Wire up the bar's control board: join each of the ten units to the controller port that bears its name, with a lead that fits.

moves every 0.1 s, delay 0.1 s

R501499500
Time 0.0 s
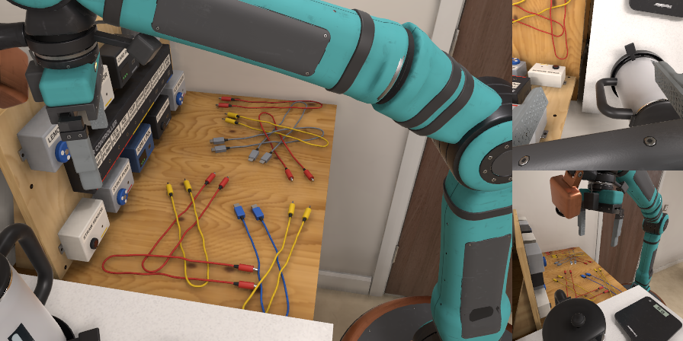C540 R448586369500600500517500401110

R503500502500501501500
R505501506500501503500
R509502511499503506500
R513503517498504510500
R517504524498505513500
R520506529498506516500
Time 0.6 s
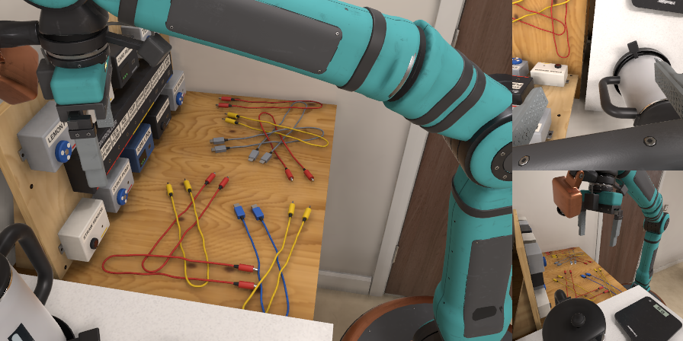C540 R449587372495600499515500401110

R522507533498507518500
R523508535498508519500
R522510537499508520500
R520512539500508520500
R516517542500508520500
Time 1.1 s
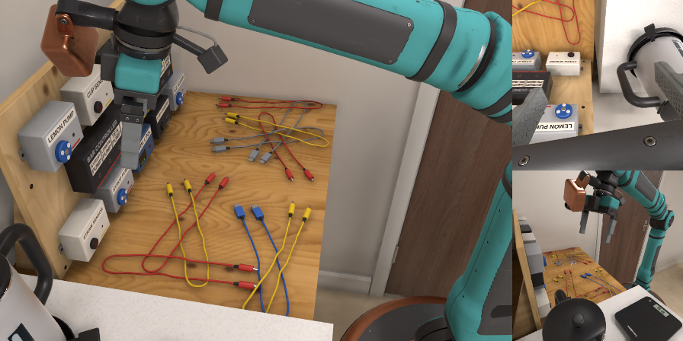C540 R457590384473596498506499400110

R511521545500508519500
R507525548501508518500
R505528549501508518500
R504529550502508517500
R504529550502508517500
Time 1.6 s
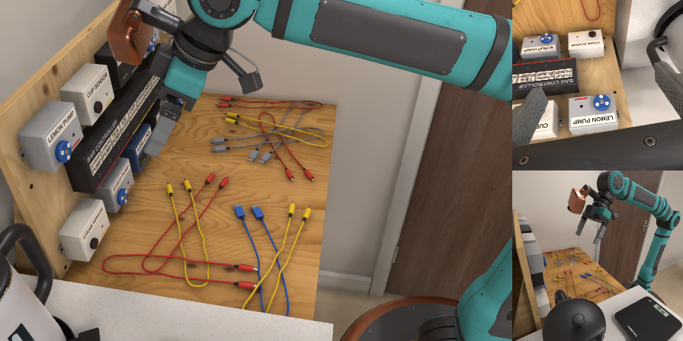C540 R461599401451587502496500400110

R504528549502508517500
R504527546502508516500
R504524542502507514500
R503520537503506512500
R503516530502505510500
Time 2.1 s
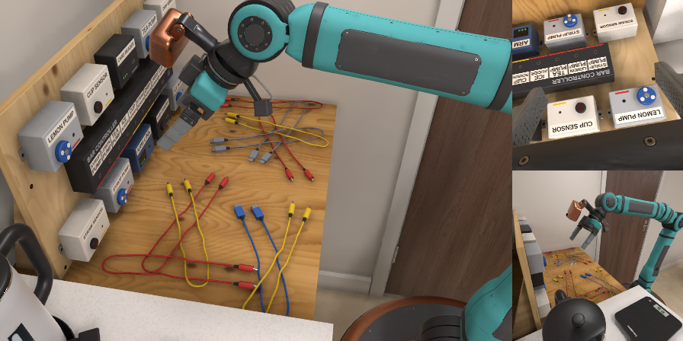C540 R462610419434575509486499401110

R503512523502504508500
R503508515501503506500
hold
hold
hold
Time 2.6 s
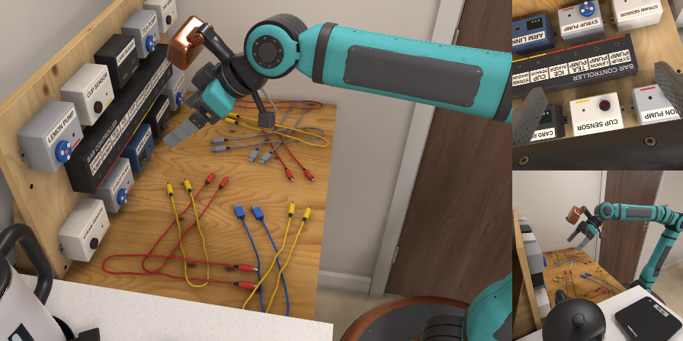C540 R462615428427567514481499402110

hold
hold
hold
R501498500
R502497500
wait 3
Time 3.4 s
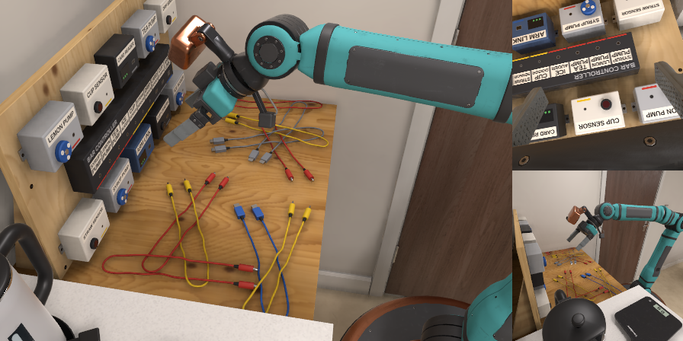C540 R463614428427567514481500402110

R501499500500500500493
R503501505
R506504512500499500492
R511507522
R516510532500498500492
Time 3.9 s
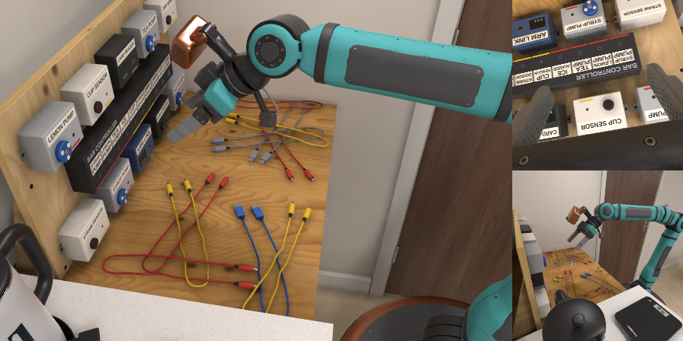C540 R463615430427567514481499402095

R520513541500498500500
R523516548500497501493
R525517552501497501500
R526518555501497501492
R526518556501497500500
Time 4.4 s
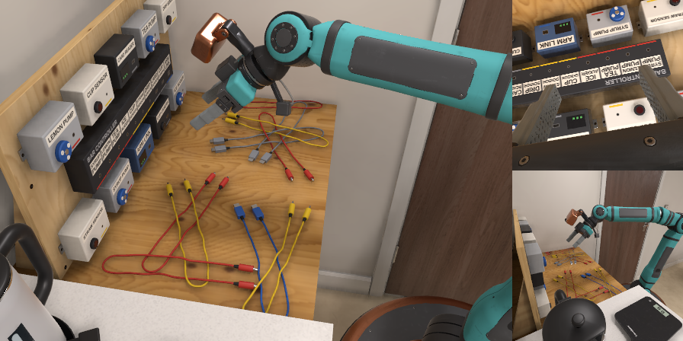C540 R471621446426566511485499401073

R526519556500497500493
R525520556500497500500
R526520556500497501492
R526523555501496501500
R526527552501495501493
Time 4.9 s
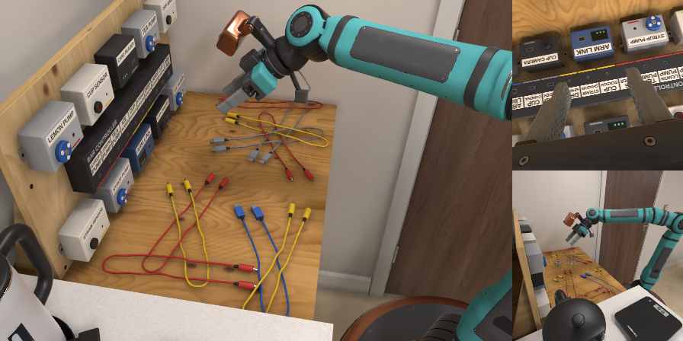C540 R480628467425566508489499401057

R525532549501495501500
R524536545500494500492
R523538541500494500500
R521538537500494500493
R518534531500494501500
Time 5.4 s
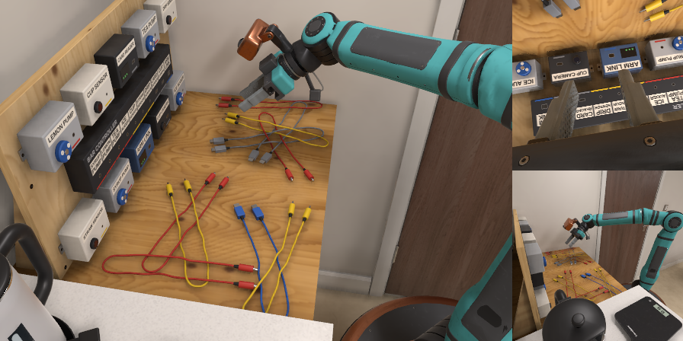C540 R489641485424565502497500400036

R516529526500495501493
R513522520
R510517515500497500500
R507510509
R504505504500499500500
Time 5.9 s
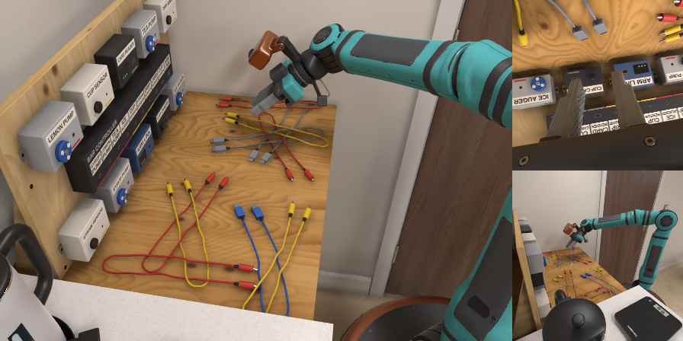C540 R494652495423564498503500400028

hold
hold
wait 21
R500499500
R498502500
R495505501500499500500
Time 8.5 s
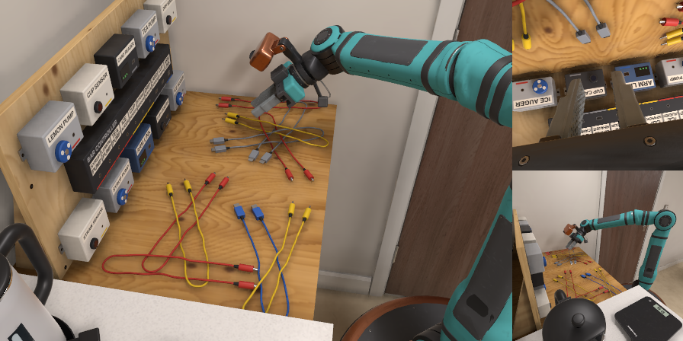C540 R495653496423564497503500400028

R490509502500498501500
R485513503500497501500
R480518504500496502500
R477522505500495502500
R475525505500494502500
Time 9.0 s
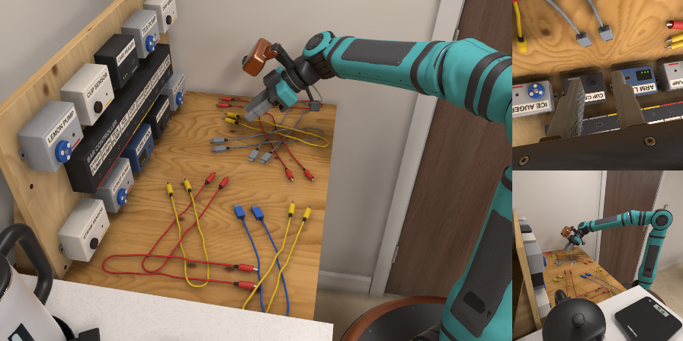C540 R489658497423563495506499400028

R474525506500494502500
R475524505500494502500
R476522505500495502500
R479519504500496502500
R482517503500497502500
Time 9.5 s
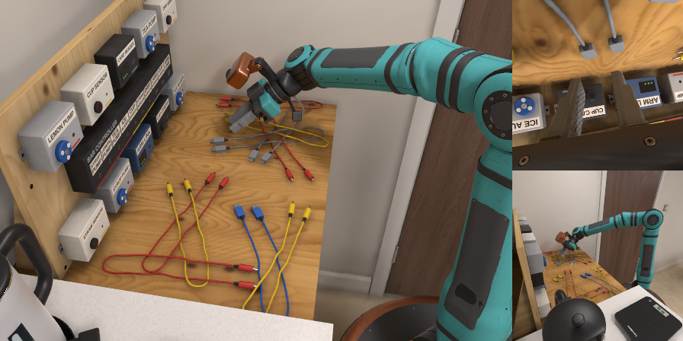C540 R479667499422562489514500401028

R487513502500497502500
R490509501
R494505501
hold
hold
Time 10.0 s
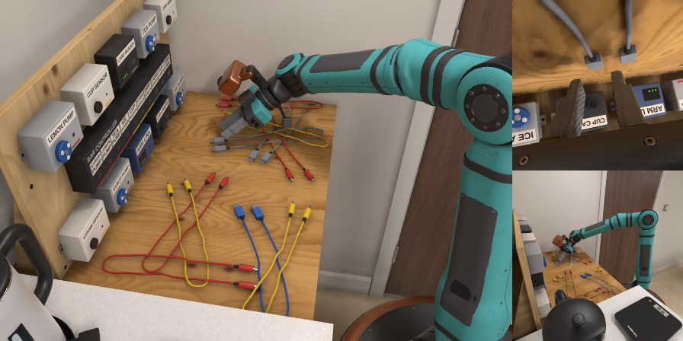C540 R474672500421560486517500401028

R501499499
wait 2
R500500499
R499501499
R498503498
R497505498
R496506498
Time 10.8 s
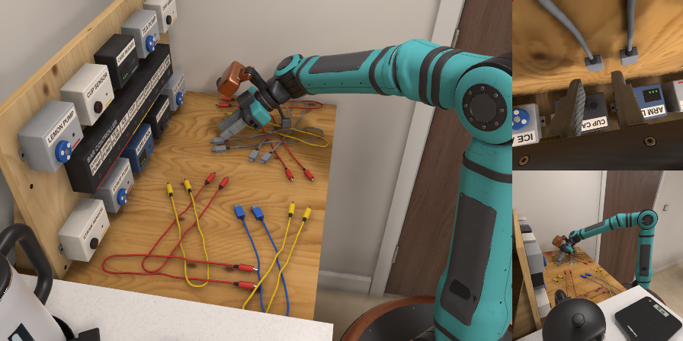C540 R474673500421560486517500401028

R495507498
R496508498
R497507498
R499506498
R500504499
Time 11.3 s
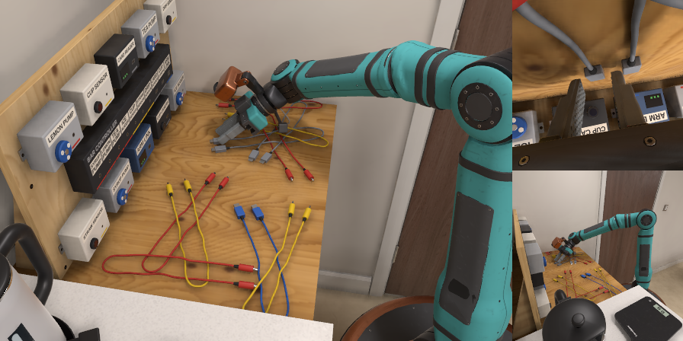C540 R472676499421560486517500401028

hold
R501500499
hold
hold
hold
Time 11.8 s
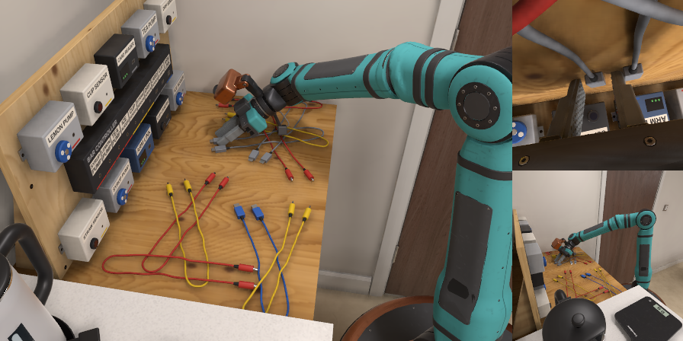C540 R472678499421560486517500401028

R501499499500500500472
hold
hold
hold
hold
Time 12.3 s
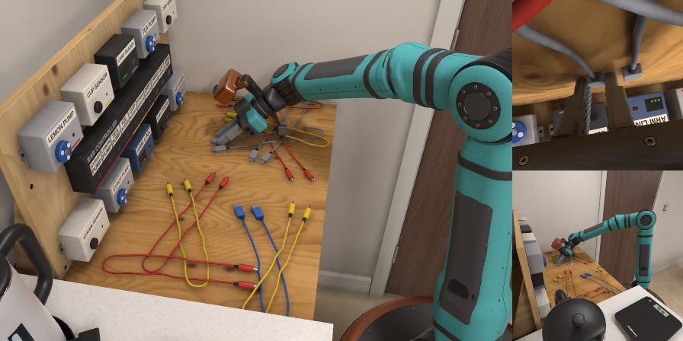C540 R472678499421560486517500401016

hold
hold
hold
hold
hold
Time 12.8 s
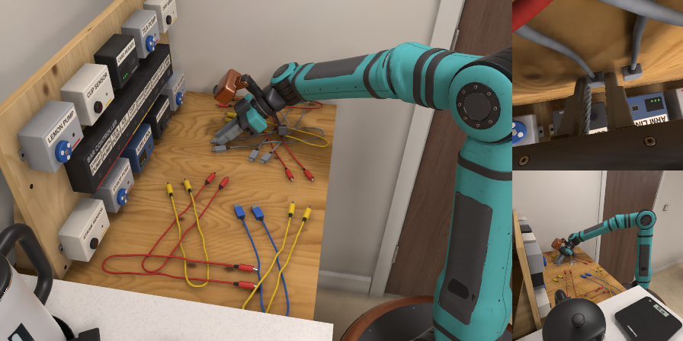C540 R472678499421560486517500401016

R500494499
R499490499
R498483499
R497478500500501501500
R491476504500505501500
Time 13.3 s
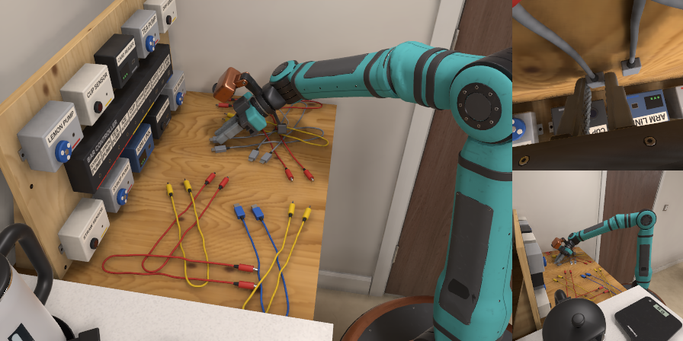C540 R471676499421560486517500401016

R484476509500509501500
R476481513500514500500
R472486517500517500500
R469490519500519500500
R469492519500520501500
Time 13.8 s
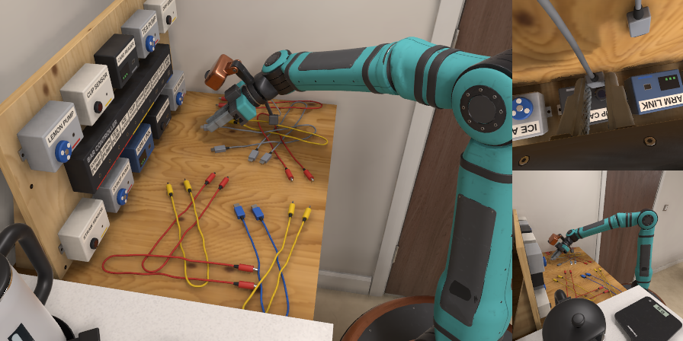C540 R465668503420560495506499400016

R469494517500518501500
R471495515500515501500
R474497512501510500500
R478499508501506500500
R482499505
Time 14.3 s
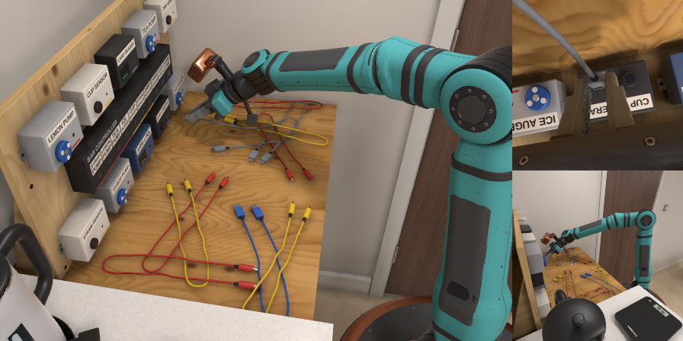C540 R453667509421560512484499401016

R487499503
R492499501
hold
R499498499
hold
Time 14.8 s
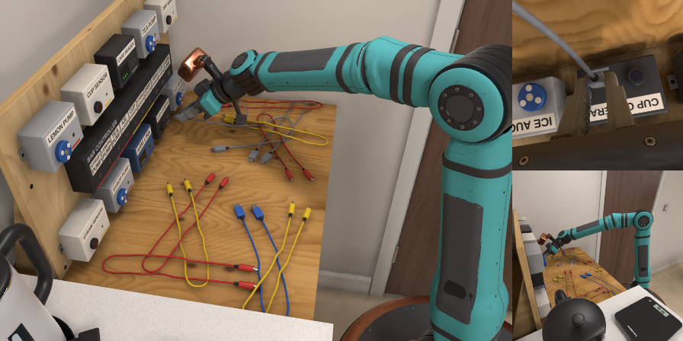C540 R448667511421560515481499402016

hold
hold
R500499500
R499499501
R497499501500501499500
R495499501500501498500
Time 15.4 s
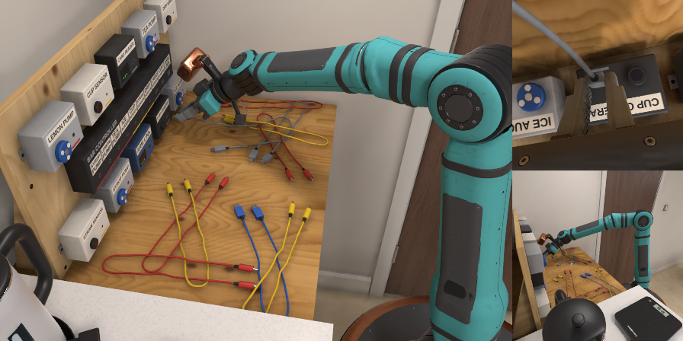C540 R447667511421560515481499402016

R494499501
R495499502499500498500
R496499502
R497499501
R499499500500500499500
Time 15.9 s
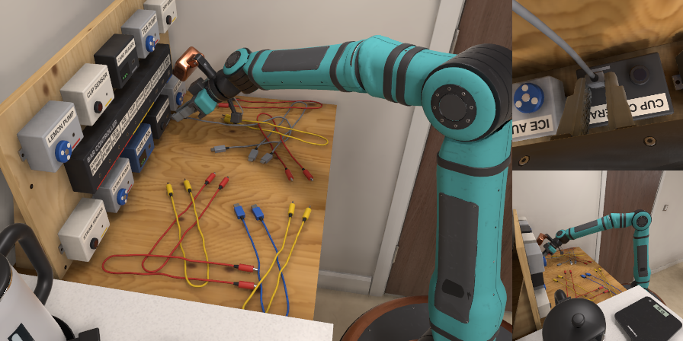C540 R445667512423562515481499402016

R500499499
hold
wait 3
R500498499
R499498499
R499497499
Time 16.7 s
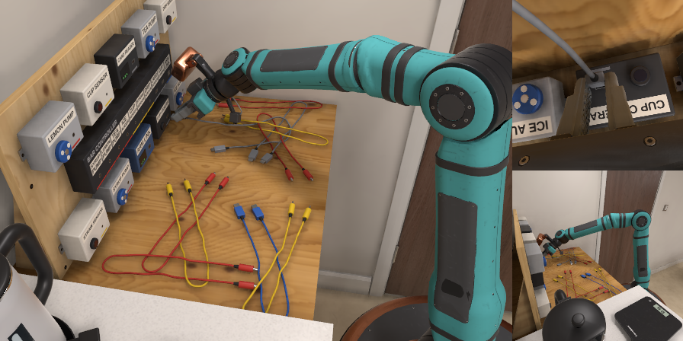C540 R444668512424563515481499402016

R499497499
hold
R500498499
hold
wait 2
R500499500
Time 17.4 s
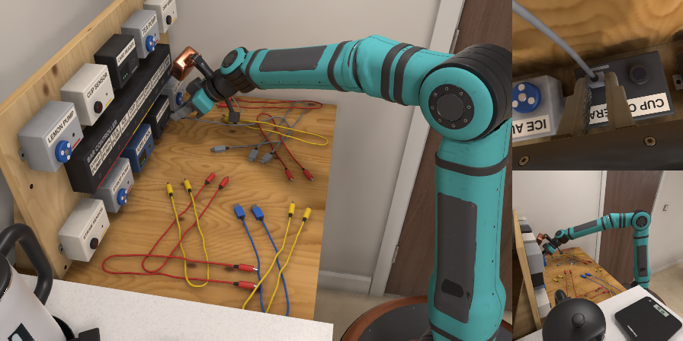C540 R444667512424563515481499402016

R499499500
R498499500
hold
R498499500
hold
hold
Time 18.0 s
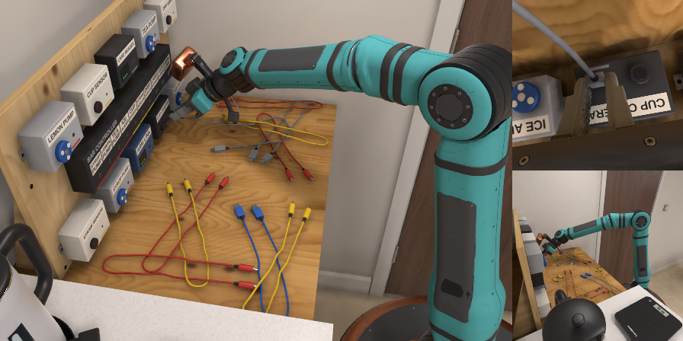C540 R443667512424563515481499402016

hold
R498499500
R498500500501500501500
hold
R497500500
R497499500
R497499501500500500500
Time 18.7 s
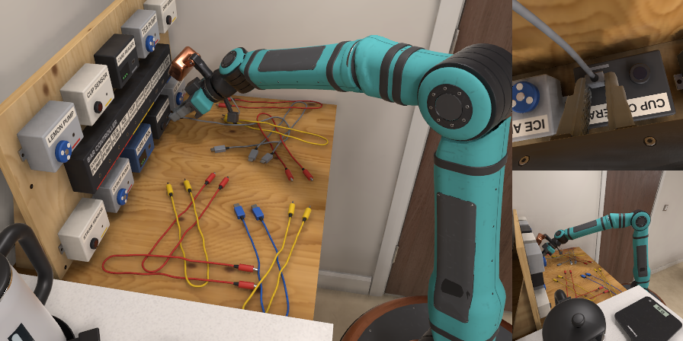C540 R443667512423562515481500402016

R497499501
hold
R497499500
hold
hold
R497499500
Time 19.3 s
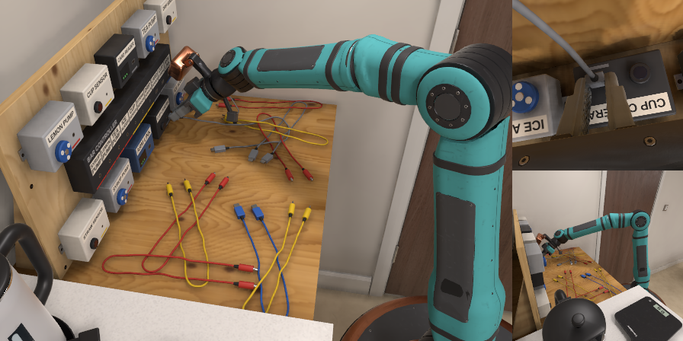C540 R443667512424563514481500402016

R496499500
R495499500
hold
R495499500
R496499500
R496499500
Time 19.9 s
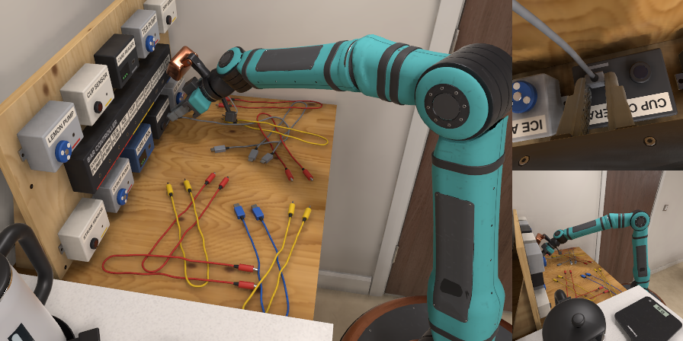C540 R442667512424563515481500402016

R496499501
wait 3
R495499500
hold
R494499501
hold
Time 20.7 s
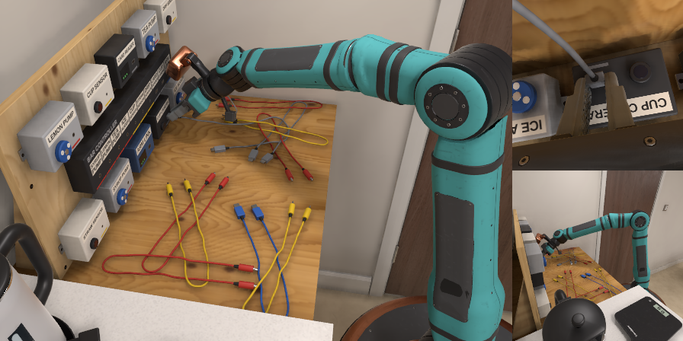C540 R442667512424563514481500402016

hold
R494499501
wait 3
R495499500
R497499500
R498499500
R499499500
R500499499
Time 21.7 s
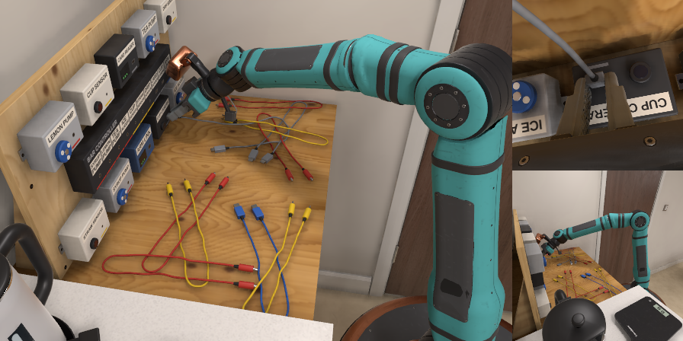C540 R442667512424563515481500402016

R501499499
hold
hold
R501499499500500500515
R501499499500500500511
